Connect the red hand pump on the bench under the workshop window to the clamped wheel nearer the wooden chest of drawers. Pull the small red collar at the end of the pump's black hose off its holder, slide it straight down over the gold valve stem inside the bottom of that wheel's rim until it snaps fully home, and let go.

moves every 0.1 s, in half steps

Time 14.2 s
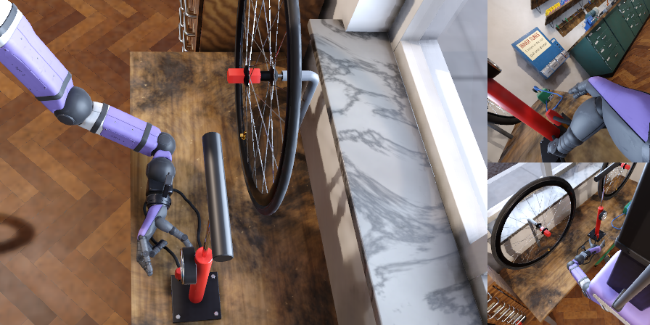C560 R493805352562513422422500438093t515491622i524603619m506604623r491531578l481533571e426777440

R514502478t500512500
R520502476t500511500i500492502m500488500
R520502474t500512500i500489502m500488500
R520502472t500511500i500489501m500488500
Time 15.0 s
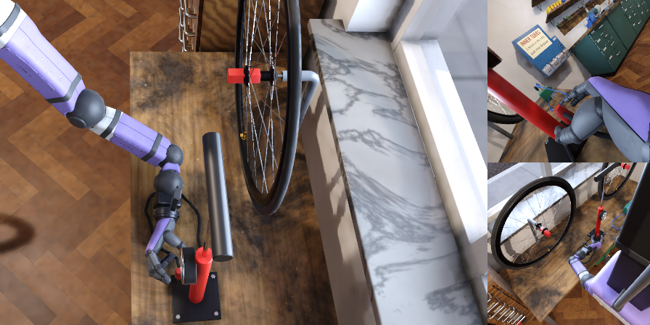C560 R499806343562513422422500438049t515515622i524578623m506579623r491531577l481532570e435772434

Rt500499500m500496500
R502498498t501508498i499493499m500492498r500499498l501499498
Rt500501500i500499500m501495500r500500501l501500501
Rt500503500i500498500m501495500
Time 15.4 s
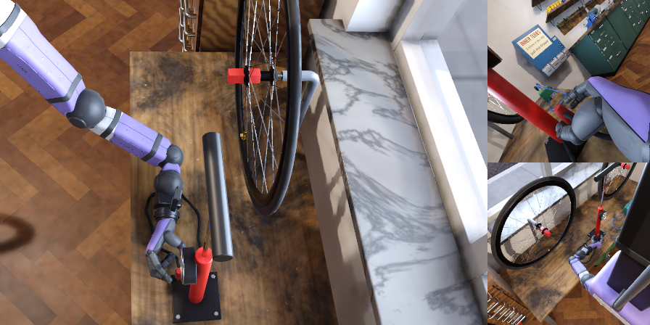C560 R499806343562513422422500438038t516520621i524575623m506572622r491530575l482532569e435772434

Rt499502501i500495500m500497501
Rt499504500m500496500
Rt500504500i500493500m500495500
Rt500505500i500494500m500495500
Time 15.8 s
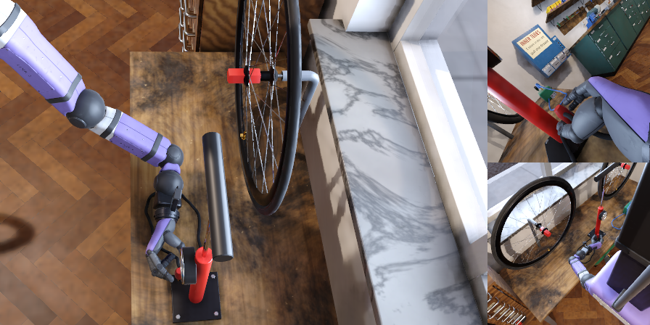C560 R499806343562513422422500438031t515523622i524570623m506568623r491531577l482532570e435772434

Rt500505500i500495500m500495500
Rt500505500i500494500m500495500
Rt500505500i500494500m500495500
Rt500502500i500494499m500497500
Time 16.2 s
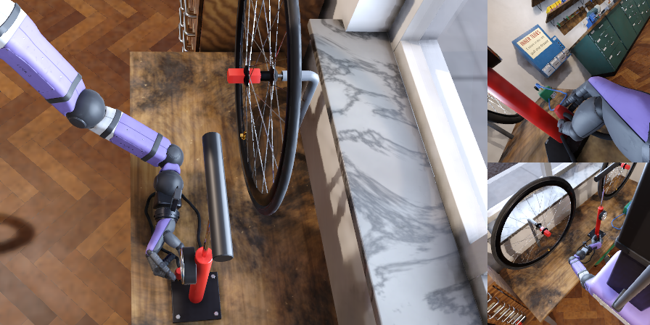C560 R499806343562513422422500438021t515527622i524564623m506563623r491531577l482532570e435772434

Rt500500499i500498500m500500499
Rt501517494i499492498m499491496r500500499l501500499
Rt504532487i497485496m499484493r500499496l501499497
Rt505540480i496479493m499479490r500499496l502499496
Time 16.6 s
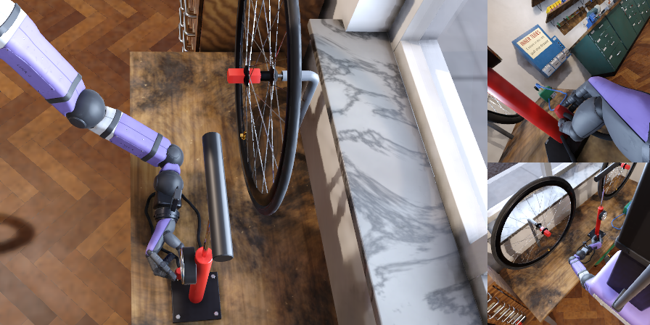C560 R499806343562513422422500438018t515529622i524562623m506561623r492530575l482532568e435772434

Rr500499496l502500496
R502500498t506539480i497479493m500479490r500499496l502500496
Ri499479493m504480490r500499496l501500496
Rt508540479i499478492m504479489r500499496l501500496
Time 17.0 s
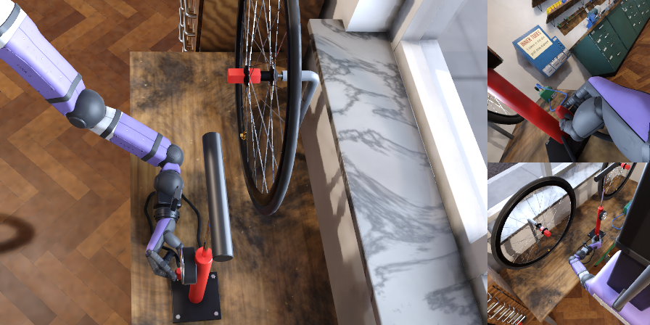C560 R499806343562513422422500438016t514529622i521561623m505561623r492529571l483531563e435772434

hold
R502496498t506541478i496478492m497477489r500499496l501500496
R502492498i498477492r500499496
R502488498
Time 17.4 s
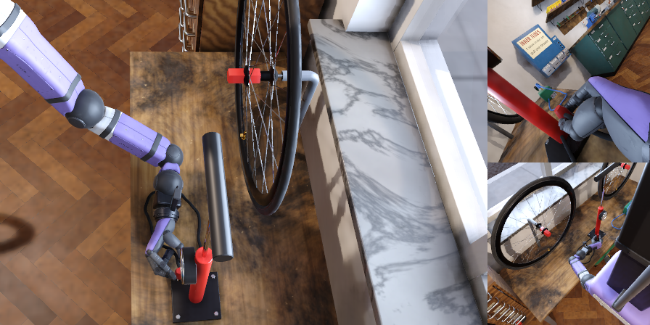C560 R499806343562513423422500438016t514529622i517561622m507560623r492528567l483531558e435772434

R504482498
R504468498r499501498l500500499
R500468500
R496470500
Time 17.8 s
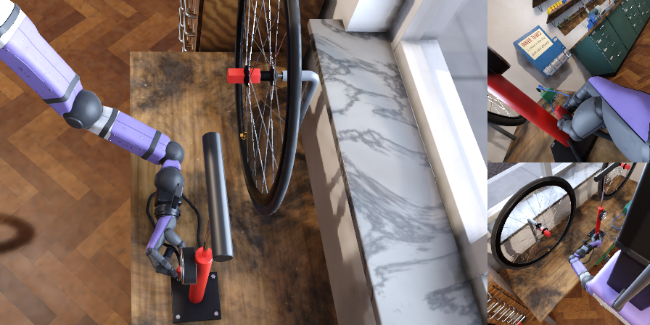C560 R499800343562513422422500438016t516528623i517559622m507558623r492529565l483531557e433774435

R500476500t505543477r500500498
R500486500
hold
hold
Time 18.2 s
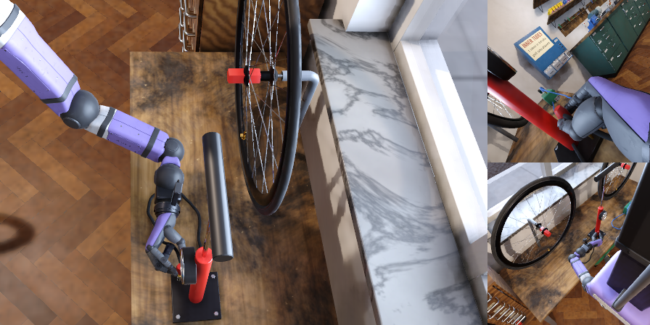C560 R499797343562513422422500438016t516527623i517559622m507558623r492528564l483531556e431774435

hold
R498498510500492500500
R492496524500482500500
R484494538500474500500
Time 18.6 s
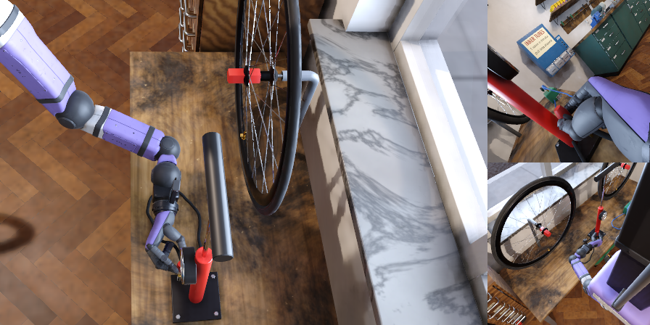C560 R499796345566513426426500433016t516527623i517559622m507558623r492528564l483531556e425778437

R482490546498468500500
R484488548498464498500
R484488550500464498500
R486488548500464500500
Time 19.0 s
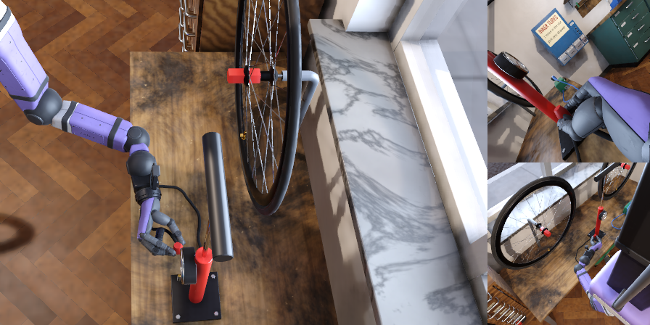C560 R496794356582513444444500417016t516527623i517559622m507558623r492528564l483531556e403784443

R490488548498464500500
R492488548498464500500
R496490548500464500500
R506490552500464500500
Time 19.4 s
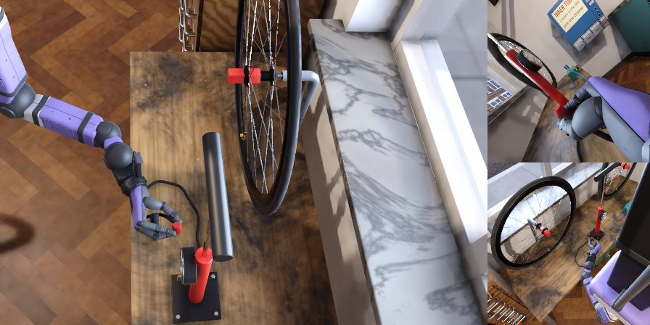C560 R495792367594513467467500406016t516527623i517559622m507558623r492528564l483531556e386786447

R514490558500464498500
R524490564500464498500
R534492568500464500500
R544492568500464500500
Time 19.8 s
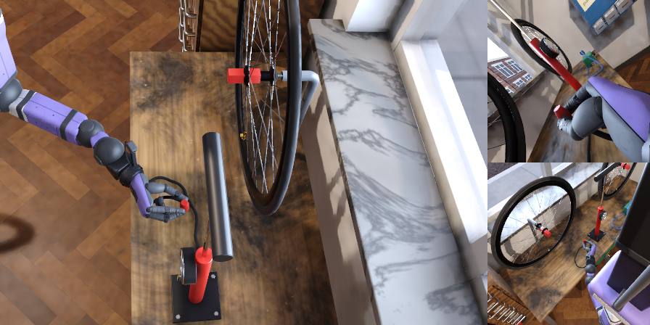C560 R500790381599513492492500400016t516527623i517559622m507558623r492528564l483531556e379785451

R550492568500464500500
R552492568500464500500
R552494568500464500500
R552494566500464500500
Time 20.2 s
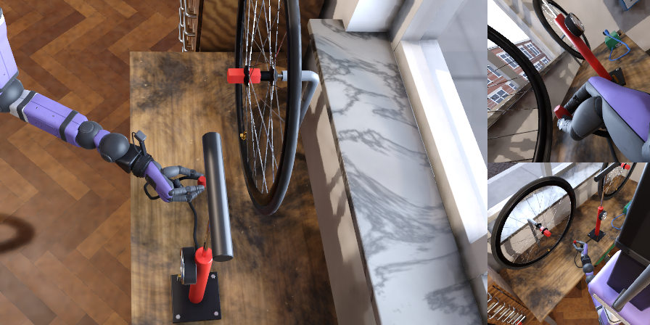C560 R510788397598513518518500402016t516527623i517559622m507558623r492528564l483531556e380785450

R552494566500464500500
R552494566500464500500
R552492566500464500500
R544494554500470500500
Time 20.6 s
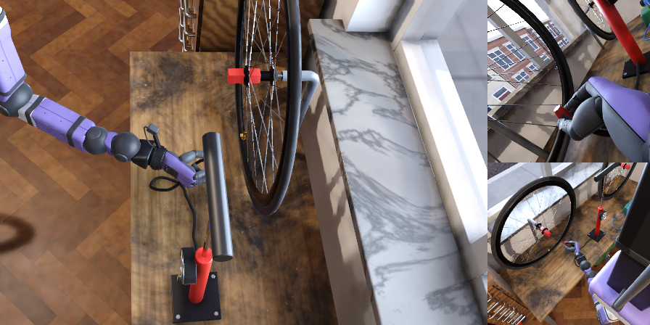C560 R521787412590512543543500410016t516527623i517559622m507558623r492529564l483531556e387786447

R532496540500478500500
R516498522500488500500
R506498508
R500500500500498500500
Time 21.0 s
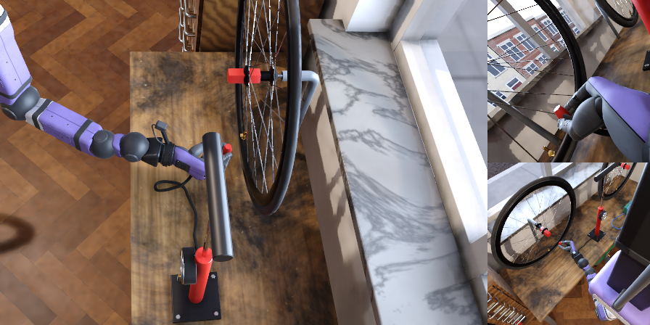C560 R525786418585512551552500415016t516527623i517559622m507558623r492529564l483531556e391786445

R500500500
hold
hold
hold
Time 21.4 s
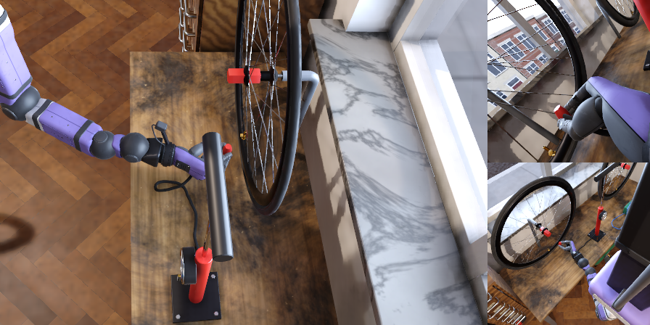C560 R525786418585512552552500415016t516527623i517559622m507558623r492529564l483531556e391786445

hold
hold
hold
hold
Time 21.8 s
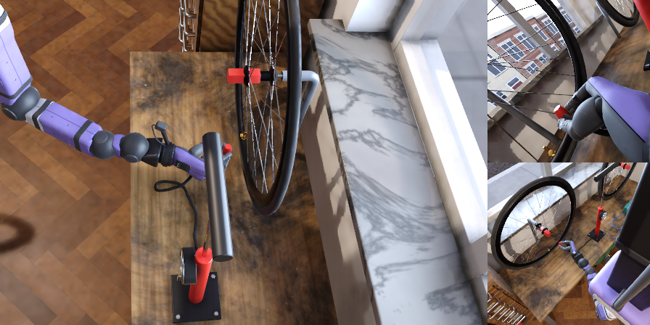C560 R525786418585512552552500415016t516527623i517559622m507558623r492529564l483531556e391786445

hold
hold
R502502518498500500500
R506504538496500498500
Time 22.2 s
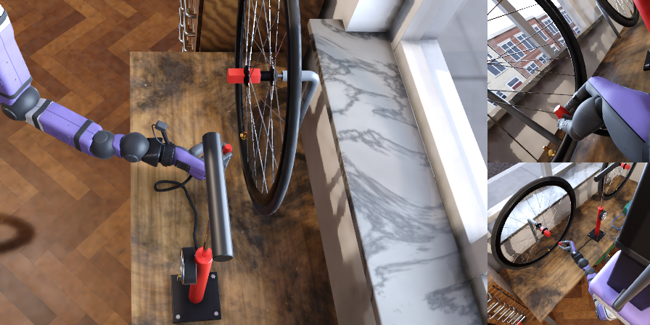C560 R525786419585513552552499415016t516527623i517559622m507558623r492529564l483531556e391786446

R510506560492500496500
R514506570492502494500
R520504566492502494500
R524504554494500496500
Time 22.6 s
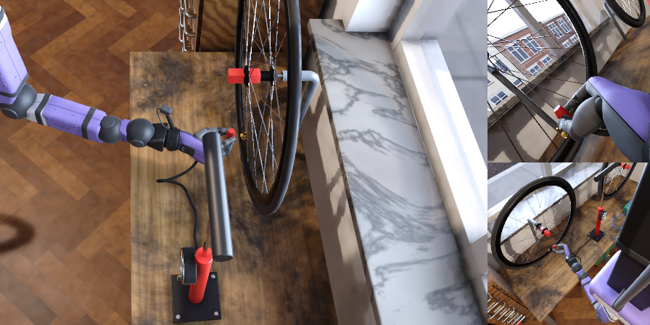C560 R528788433585513551552493415016t516527623i517559622m507558623r492529564l483531556e389786447

R532502534
R536504520
R532500512
R524500508
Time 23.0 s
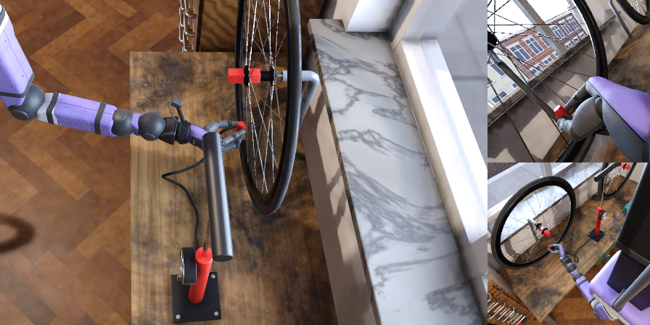C560 R535788438585512551552491415016t516527623i517559622m507558623r492529564l483531556e395786446

R516500506
R510500504
R506500502
hold
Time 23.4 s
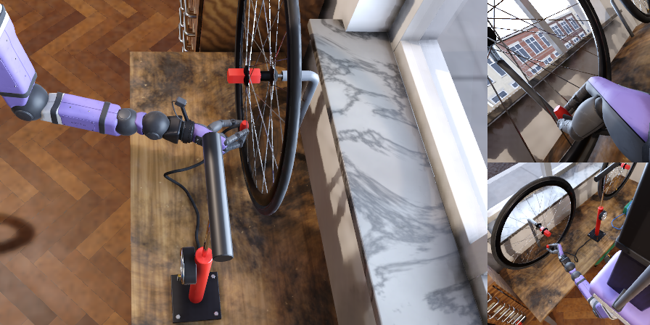C560 R537788439585513551552491415016t516527623i517558622m507557623r492529564l483531556e397785446

hold
R504500498498496500500
R504500496498492500500
R502500496
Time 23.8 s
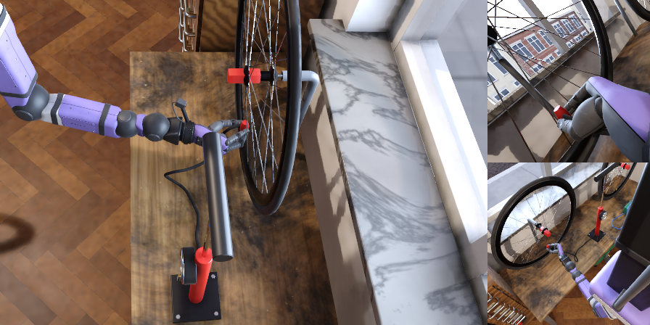C560 R537788439583513554555490417016t516527623i517558622m507557623r492529564l483531556e397785445

hold
hold
hold
hold
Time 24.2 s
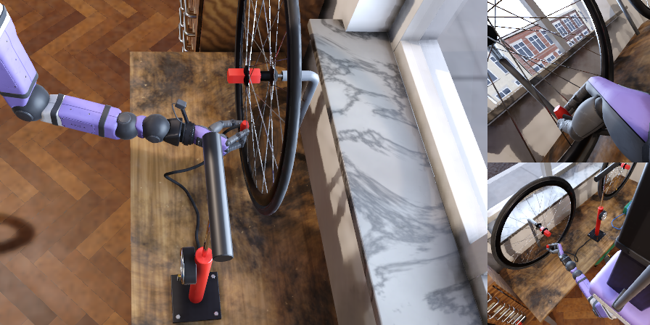C560 R537788439583513554555490417016t516527623i517558622m507557623r492529564l483531556e397785445

hold
hold
hold
hold
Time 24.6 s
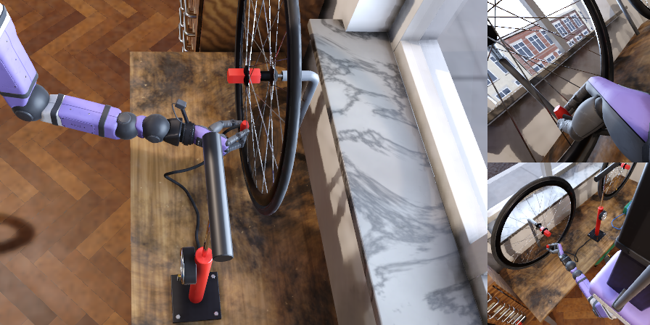C560 R537788439583513554555490417016t516527623i517558622m507557623r492529564l483531556e397785445

hold
hold
hold
hold
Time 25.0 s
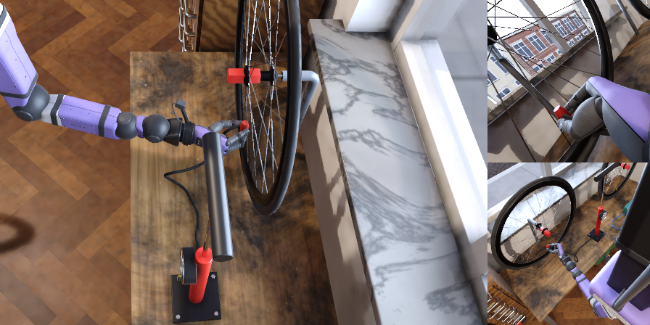C560 R537788439583513554555490417016t516527623i517558622m507557623r492529564l483531556e397785445

R502502498
R502504498
R502504498
R500504500
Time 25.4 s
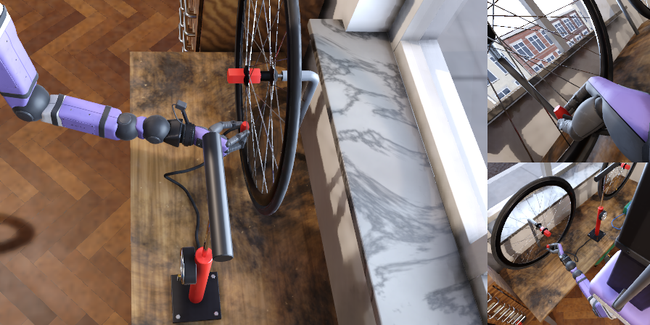C560 R537789438583513554555490417016t516527623i517558622m507557623r492529564l483531556e398785445

R500506500
R500506500
R500504500
R500506502
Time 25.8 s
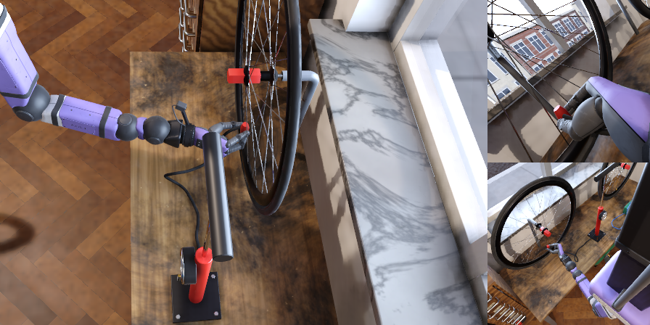C560 R537790438583513554555490417016t516527623i517558622m507557623r492529564l483531556e398785445

hold
R500506502
hold
hold
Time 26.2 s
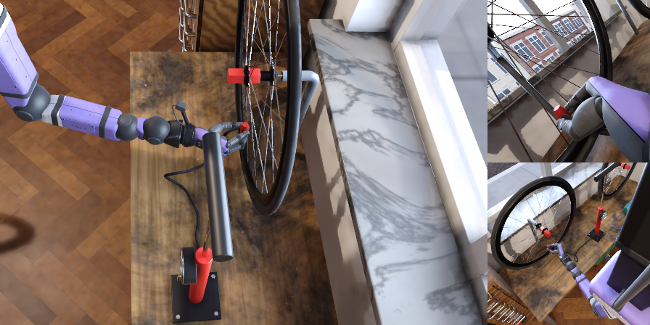C560 R537790438583513554555490417016t517527623i517558622m507557623r492529564l483531556e398785445

hold
R500504502
R500500502
R500498502
